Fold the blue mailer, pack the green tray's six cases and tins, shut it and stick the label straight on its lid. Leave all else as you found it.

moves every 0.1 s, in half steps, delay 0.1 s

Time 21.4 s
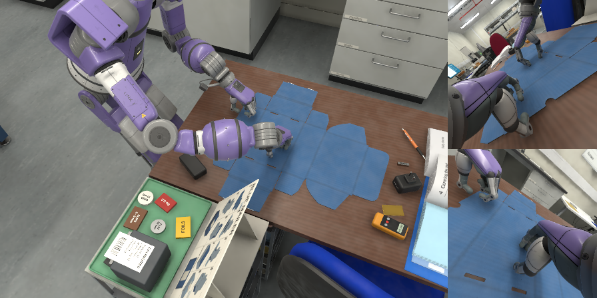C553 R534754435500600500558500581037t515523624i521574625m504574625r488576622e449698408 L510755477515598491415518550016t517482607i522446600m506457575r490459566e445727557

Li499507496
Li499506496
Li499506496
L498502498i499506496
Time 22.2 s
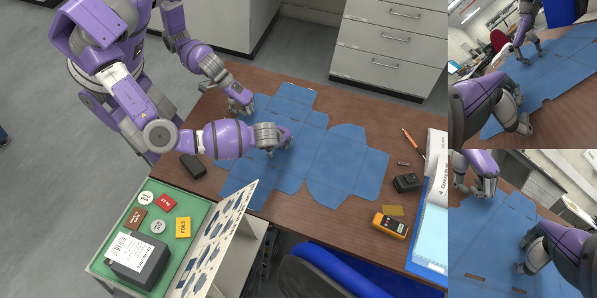C553 R534754435500600500558500581037t515522624i521574625m504574625r488576622e449698408 L508756476513599493412515546009t517482607i521461591m506457575r490459566e445727555

L488506480504498504500i499505495e514504484
L488508480504500504500i499505495e516502486
L494514483504500504500i500504496e519502492
L498516486502500504500
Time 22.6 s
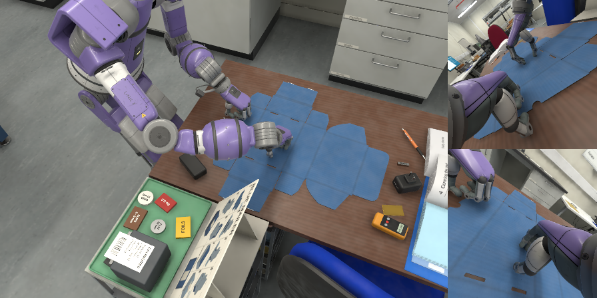C553 R534754435500600500558500581037t515523624i521574625m504574625r488576622e449698408 L505757472509599496411510545006t517482607i519467585m506457575r490459566e447728552

L501514492e512500499
hold
Lt500501500
hold
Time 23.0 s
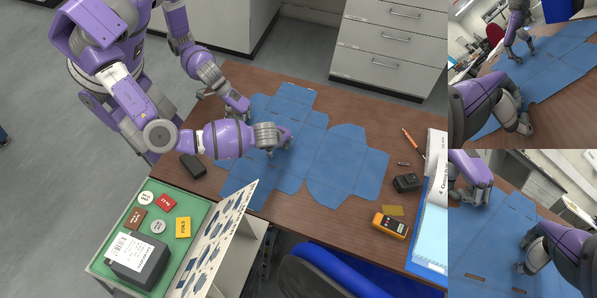C553 R534754435500600500558500581037t515522624i521574625m504574625r488576622e449698408 L505759470508600496411509545005t516482607i520468583m506457575r490459566e450728551

hold
L504502500e510500503
L506502499e520500504
L508502497e526498505
L509502495
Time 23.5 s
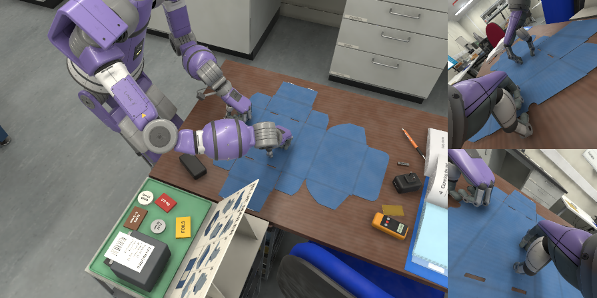C553 R534754435500600500558500581037t515522624i521574625m504574625r488576622e449698408 L506759470508600496411509545006t516483607i520468583m506457575r490459566e452728552

L506502497
Le508500501
hold
hold
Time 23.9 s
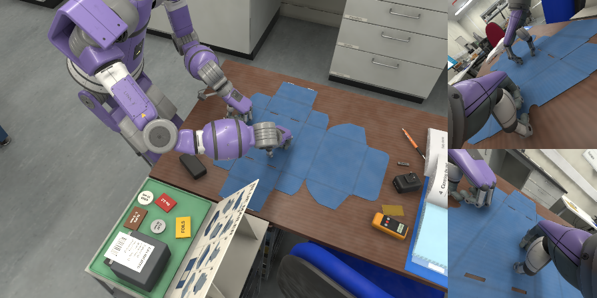C553 R533754435500600500558500581037t515523624i521574625m504574625r488576622e449698408 L506759470508600496411509545006t516483607i520468583m506457575r490459566e454728552

L506502497
L508502497
hold
L506504497
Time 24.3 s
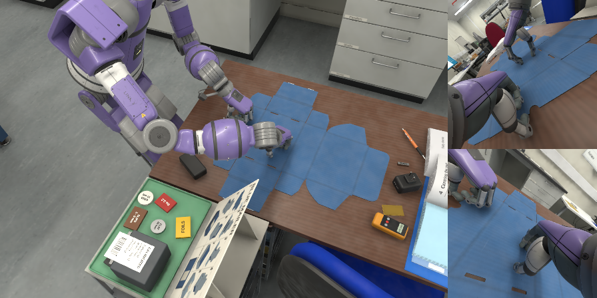C553 R533754435500600500558500581037t515522624i521574625m504574625r488576622e449698408 L507759470508600496411509545007t516484607i520468583m506457575r490459566e455728552

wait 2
L504502498
L504500498
L502498496
L502496496
L502494498
L502494498
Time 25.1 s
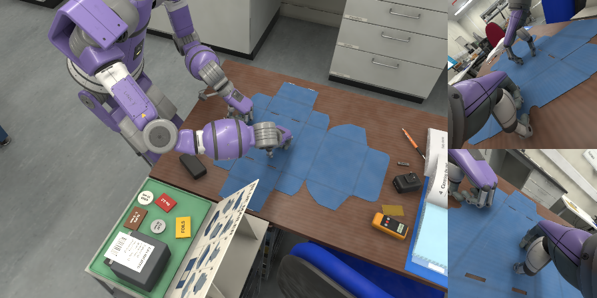C553 R534754435500600500558500581038t515522624i521574625m504574625r488576622e449698408 L507758469508600496411509545007t516484607i520468583m506457575r490459566e455728552

hold
L502498498
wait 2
L504496498502500504500
L504494498505500509500
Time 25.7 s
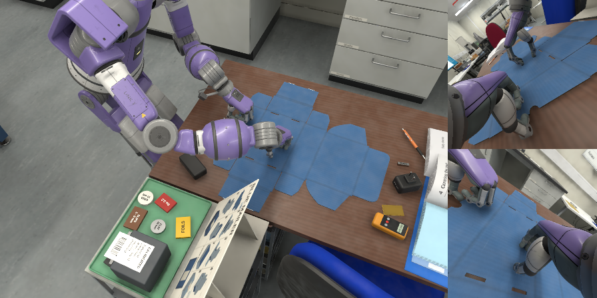C553 R534754435500600500558500581038t515522624i521574625m504574625r488576622e449698408 L507758469508600496411509545007t516484607i520468583m506457575r490459566e456728551

L506492497505500511500e522498484
L507492495505500511500e532498488
L506490497505500511500e533496490
L502492498505500511500e529496489
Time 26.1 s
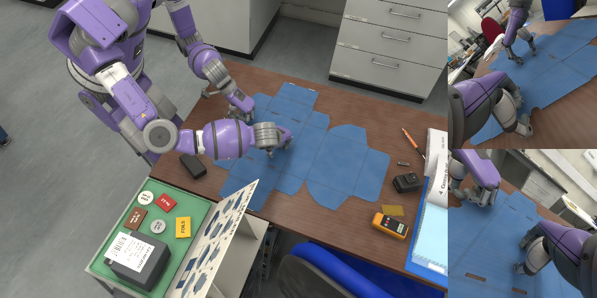C553 R534754435500600500558500581038t515521624i521573625m504574625r488576622e449698408 L508756469501600500411501545006t516483607i520468583m506457575r490459566e461727549

L502492496505500511500
L502494496507500511500
L504492496505500511500e524498485
L504494498505500511500
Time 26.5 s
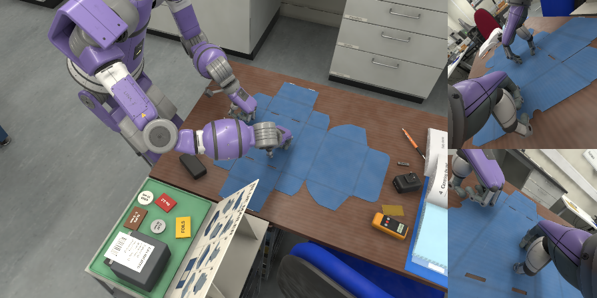C553 R534754435500600500558500581038t515521624i521574625m504574625r488576622e449698408 L508755469493600504411492545006t516483607i520468583m506457575r490459566e465727546

L504494498505500511500e531492492
L504492496507500511500
L506492499507500511500
L504494498505500511500e520496486
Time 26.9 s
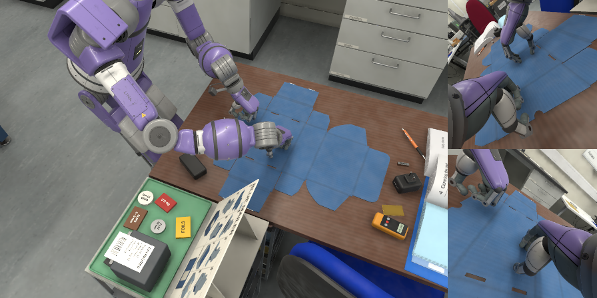C553 R534754435500600500558500581038t515521624i521574625m504574625r488576622e449698408 L508753469486599508412484544006t516483607i520468583m506457575r490459566e471726543

L504494496505500511500
L506494497505500511500e529490489
L506492497505500511500
L506494499505500511500e531488492
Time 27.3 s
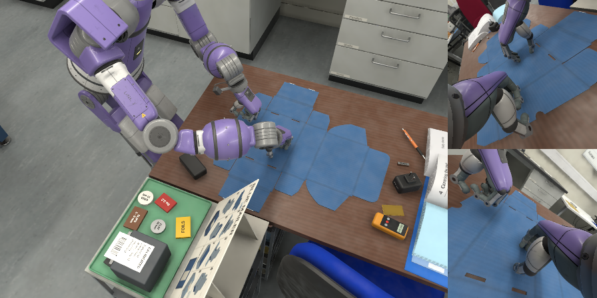C553 R534754435500600500558500581038t515522624i521574625m504574625r488576622e449698408 L509752468478597511413476544006t516483607i520468583m506457575r490459566e476724541

L504496496505500511500
L506496497505500511500e531488492
L506494497505500511500
L508494497505500511500e529486491
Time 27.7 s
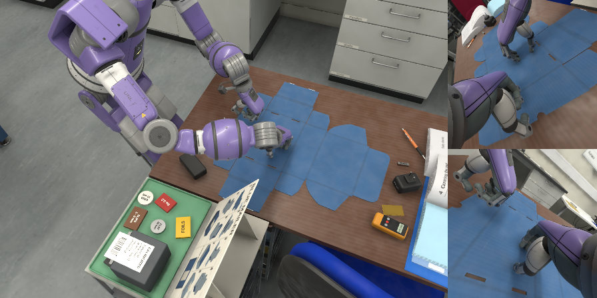C553 R534754435500600500558500581038t515521624i521574625m504574625r488576622e449698408 L509751468472595514415469543006t516483607i520468583m506457575r490459566e480723539

hold
L502498500502500502500
hold
hold
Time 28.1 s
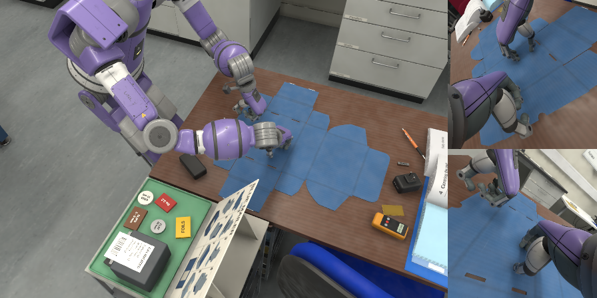C553 R534754435500600500558500581038t515521624i521574625m504574625r488576622e449698408 L510750468467593516417464542006t516483607i520468583m506457575r490459566e484721538

hold
hold
L502502498
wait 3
L496504504497500492500
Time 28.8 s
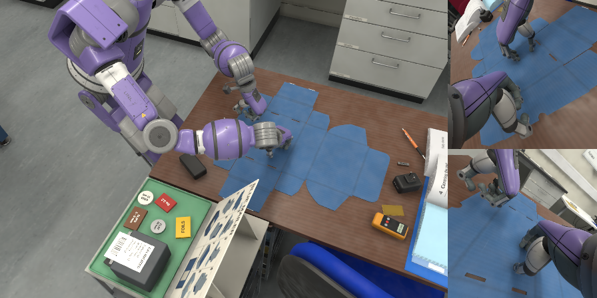C553 R534754435500600500558500581038t515521624i521574625m504574625r488576622e450698408 L510750468468593516417464542006t516483607i520468583m506457575r490459566e484721538

L491506509492500483500
L486508512488500478500
L487508511489502477500
L487510509489502477500
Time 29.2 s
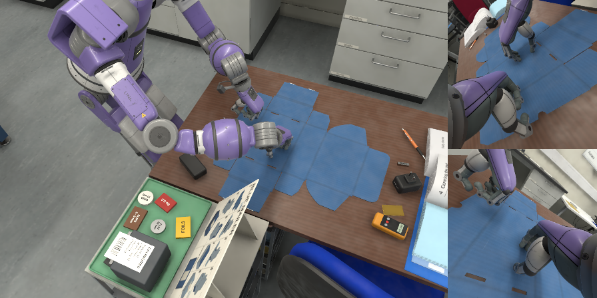C553 R534754435500600500558500581038t515521624i521574625m504574625r488576622e450698408 L509751469479597511413476544006t516483607i520468583m506457575r490459566e479723545

L489510509489500477500
L489510509488500478500
L489510505488500478500
L492510503489500477500
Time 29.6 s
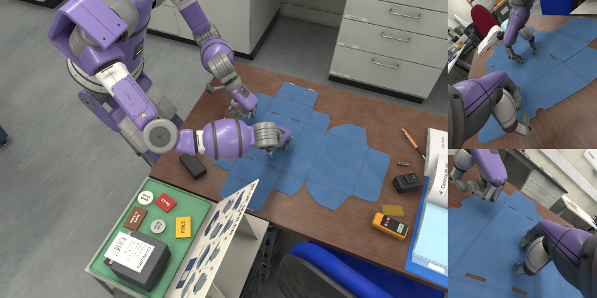C553 R534754435500600500558500581038t515521624i521574625m504574625r488576622e450698408 L507753471493600504411492545006t516483607i520468583m506457575r490459566e475723552

L492510503489500477500
L491510505487500476500
L492512503488502478500
L496518502490500483500
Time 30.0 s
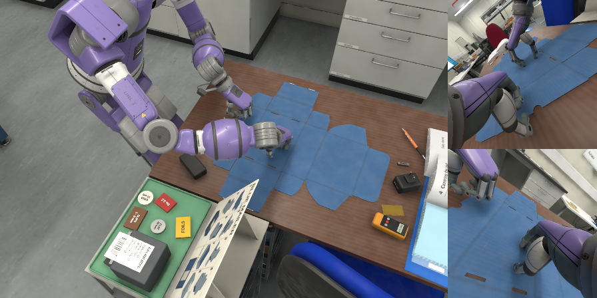C553 R534754435500600500558500581038t515521624i521574625m504574625r488576622e450698408 L506755471510599495412511545006t516483607i520468583m506457575r490459566e469724559

L500520498493500487500
L502514498497500492500
hold
hold
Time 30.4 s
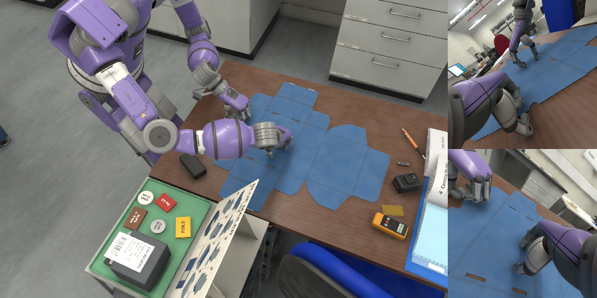C553 R534754435500600500558500581038t515521624i521574625m504574625r488576622e450698408 L506758471520597490413522545006t516483607i520468583m506457575r490459566e466724562

L502502498
L506502497e510498499
L509502495
L509502495
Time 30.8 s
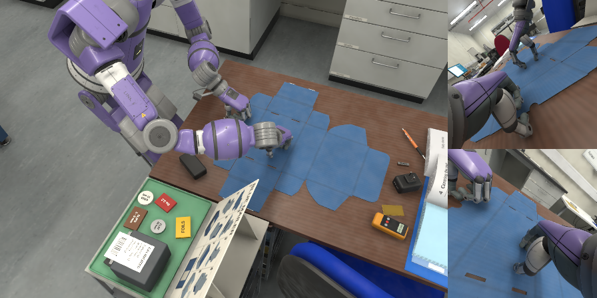C553 R534754435500600500558500581038t515521624i521574625m504574625r488576622e449698408 L507758470520597490414522545005t516483607i520468583m506457575r490459566e467724561

L507502495
L508502497
hold
hold
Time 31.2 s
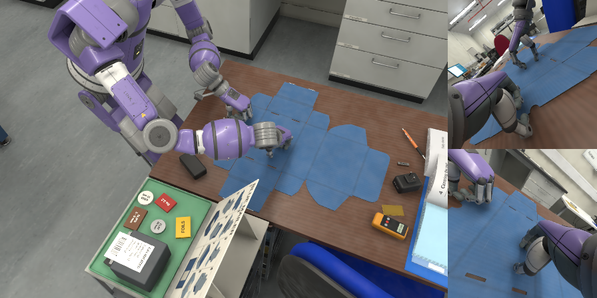C553 R533754435500600500558500581038t514521624i521574625m504574625r488576622e449698408 L507757470520598490413522545007t516484607i520468583m506457575r490459566e468724561

hold
L506500499
L506496497
L506494497
L506492497
L504490498
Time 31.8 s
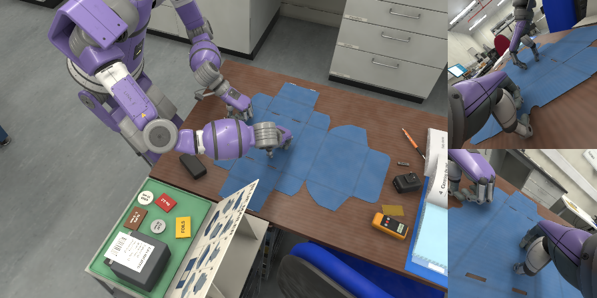C553 R534754435500600500558500581038t514521624i521574625m504574625r488576622e450698408 L508757470520598490413522545007t516484607i520468583m506457575r490459566e468724561

L504490498t500498499
L504490498
L506490499
hold
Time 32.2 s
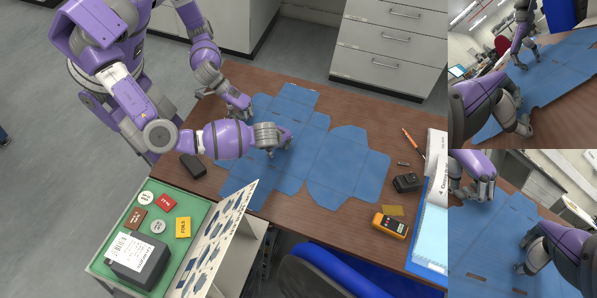C553 R534754435500600500558500581038t514521624i521574625m504574625r488576622e450698408 L508756470520597490414522545007t516484607i520468583m506457575r490459566e468724561

L502498498
hold
hold
L498496500505500513500
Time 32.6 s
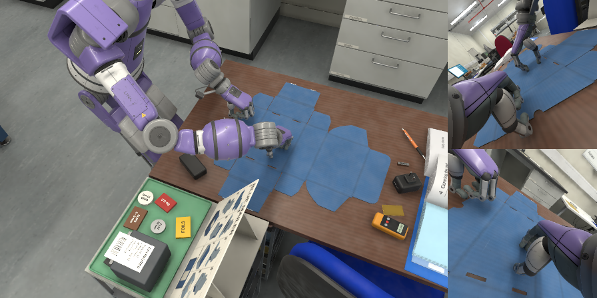C553 R534754435500600500558500581038t514521624i521574625m504574625r488576622e450698408 L509755470520597490413522545005t516482606i520468583m506457575r490459566e469724560

L494494499511500523500
L494492499515500530500
L494492499516500532500
L494490499516500532500
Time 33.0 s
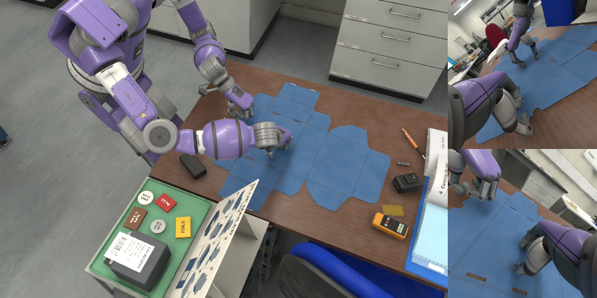C553 R534754435500600500558500581038t514521624i521574625m504574625r488576622e450698408 L507753470504600497411505546005t516482606i520468583m506457575r490459566e471724556

L494490499517500528500e529498461
L496494500510500517500
hold
hold
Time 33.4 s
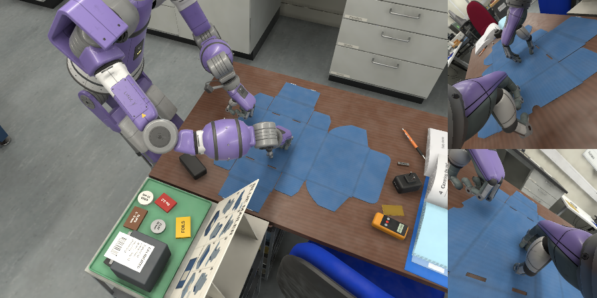C553 R534754435500600500558500581038t514521624i521574625m504574625r488576622e449698408 L505752470488599506412486545005t516482606i520468583m506457575r490459566e476724549

L500500498
hold
hold
Lt496489502i499500496
L500500500
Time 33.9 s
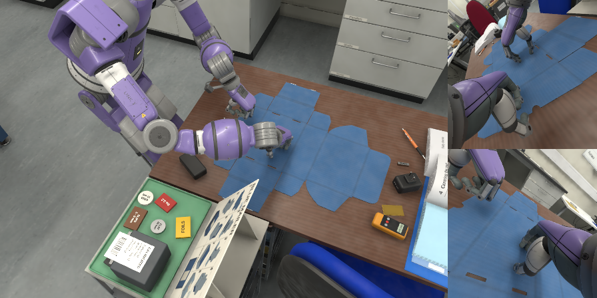C553 R534754435500600500558500581038t514521624i521574625m504574625r488576622e449698408 L505752470488599506412486545005t516482606i520468583m506457575r490459566e476724549

Lt496491502i500500496
Lt494498505i500499497
Lt493501506i500499497
Lt494503506i500499497
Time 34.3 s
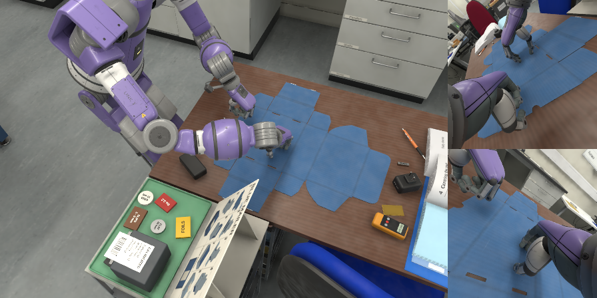C553 R534754435500600500558500581038t514521624i521574625m504574625r488576622e449698408 L505752470488599506412487545000t510472611i519468578m506457575r490459566e476724549

Lt496504506i501499497
Lt497505505i500498497
Lt498504504i500498497
Lt499504503i500498497
Lt499503502
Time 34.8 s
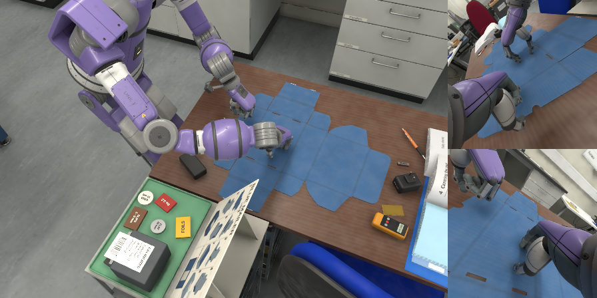C553 R534754435500600500558500581038t514521624i521574625m504574625r488576622e449698408 L505752470488599506412486545004t503479620i519465573m506457575r490459566e476724549

hold
Lt499502501
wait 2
Lt500501501
hold
L500500498
L495502489t499501500
L491502477
L487504472500502500500
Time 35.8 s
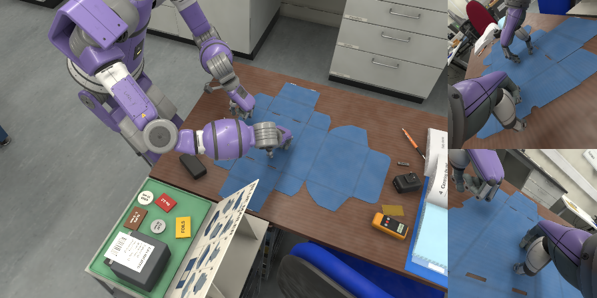C553 R534754435500600500558500581038t514521624i521574625m504574625r488576622e449698408 L504752468488599506412486545008t502484622i520464572m506457575r490459566e476724547

L487506474
L485506474
L487508474
L487508474
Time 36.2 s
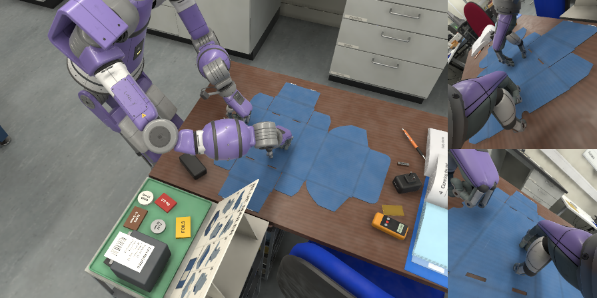C553 R534754435500600500558500581038t514521624i521574625m504574625r488576622e449698408 L501753463488599506412486546009t501484622i520464572m506457575r490459566e474725542

L487510476
L488514478500502500500
L492518481
L495514487
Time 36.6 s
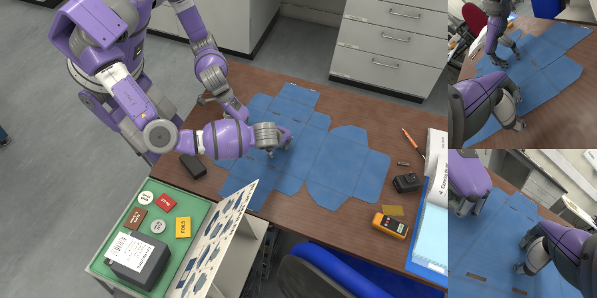C553 R534754435500600500558500581038t514521624i521574625m504574625r488576622e449698408 L499756459488599507413486547009t501484622i520464572m506457575r490459566e473725539

hold
Lt499499500
Lt498497499
hold
L504502500
L508504497
L511502495
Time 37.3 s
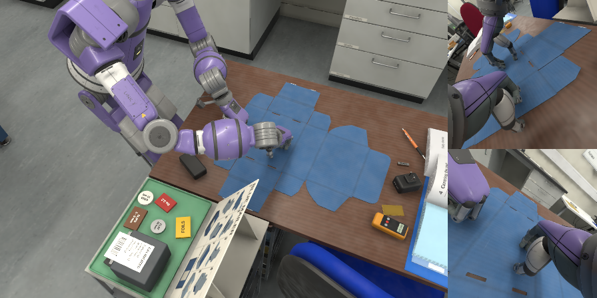C553 R534754435500600500558500581038t514521624i521574625m504574625r488576622e449698408 L499757457488599507413486547008t499483621i520464572m506457575r490459566e473725538

L511502495
L509502495
L509504495
hold
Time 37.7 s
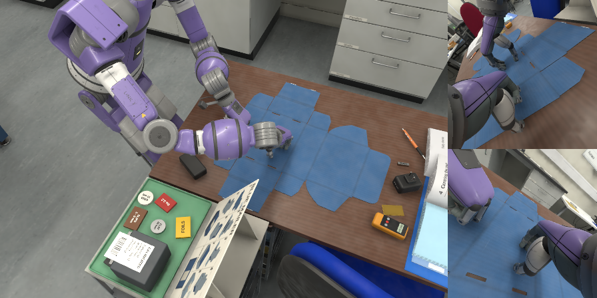C553 R534754435500600500558500581038t514521624i521574625m504574625r488576622e450698408 L501757456488599507413486547008t498484621i520464572m506457575r490459566e473725537

Lt501496500
L502502500
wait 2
L502504498
L504504498
hold
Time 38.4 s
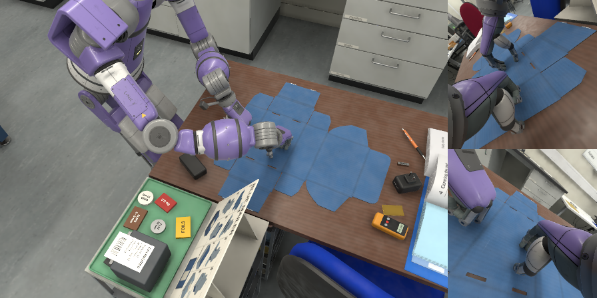C553 R534754435500600500558500581038t514521624i521574625m504574625r488576622e450698408 L501757456488599507413486547010t497485621i520464572m506457575r490459566e474725537

hold
hold
L502500500495500493500
L500496500491500487500
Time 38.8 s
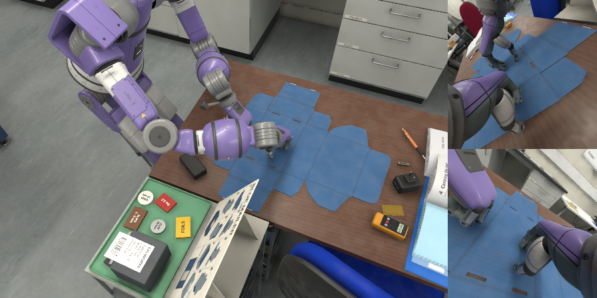C553 R534754435500600500558500581038t514521624i521574625m504574625r488576622e450698408 L501757456488599507413486547010t497486621i520464572m506457575r490459566e474725536

L500494502490500483500
L500494502490500481500e495500524
L500494502490500481500
L496496502490500483500
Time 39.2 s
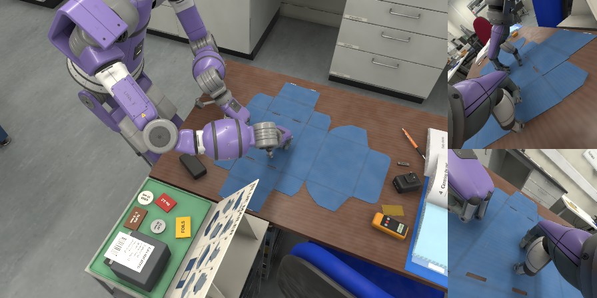C553 R534754435500600500558500581038t514521624i521574625m504574625r488576622e450698408 L502755456502600499412502547007t498483621i520464572m506457575r490459566e472725541

L496496502490500483500
L496496500490500483500
L498496500490500483500
L498496500490500483500
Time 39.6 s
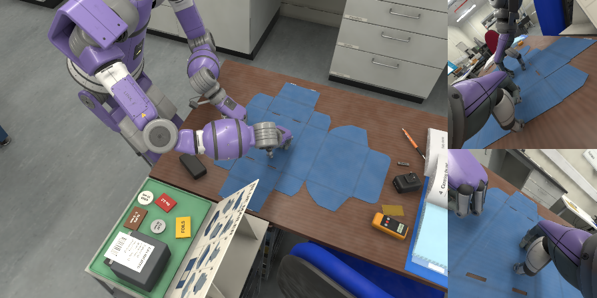C553 R534754435500600500558500581038t514521624i521574625m504574625r488576622e450698408 L501754456512599493413514547007t498482621i520464572m506457575r490459566e470726544

L498494502492500483500
L498496502492500483500
L498498502490500483500
L498498502490500483500t501498499
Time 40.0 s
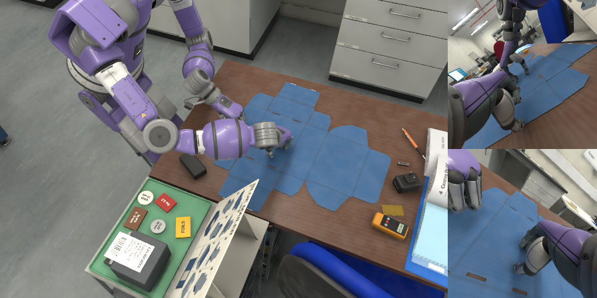C553 R534754435500600500558500581038t514521624i521574625m504574625r488576622e450698408 L501753456524596487415527545007t498483621i520464572m506457575r490459566e468726548

L498500502490500483500e496500518
L498498502490500483500
L500498502492500483500t501497500
L500496500492500483500
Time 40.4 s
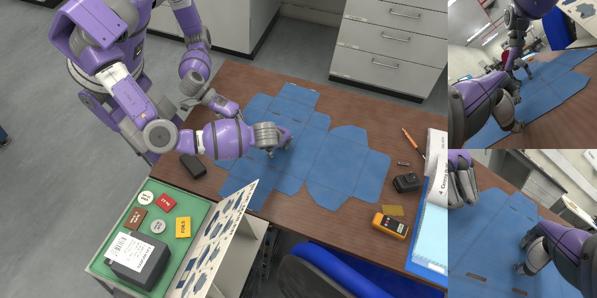C553 R534754435500600500558500581038t514521624i521574625m504574625r488576622e450698408 L501752456536591481419541543008t498483620i520464572m506457575r490459566e466726552

L498498500490500483500
L498498502490500483500
hold
L502500500498500496500
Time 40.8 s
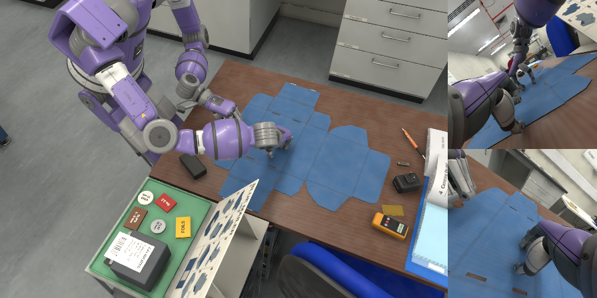C553 R534754435500600500558500581038t514521624i521574625m504574625r488576622e449698408 L500751457546585475425552540009t498484621i520464572m506457575r490459566e464726554

hold
hold
R498504498 L500494500
R498496498 L496486504
R498488498 L491484505
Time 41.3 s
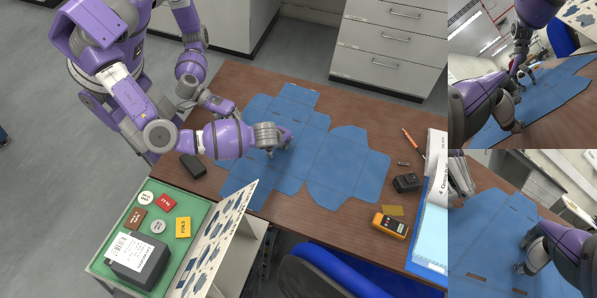C553 R534754435500600500558500581038t514521624i521574625m504574625r488576622e450698408 L500750457547585475425553540007t499482621i520464572m506457575r490459566e464726555

R500482498t500498500i500501500 L491484505
R500486500m500501501 L496490502
Rt500499500
L500500500
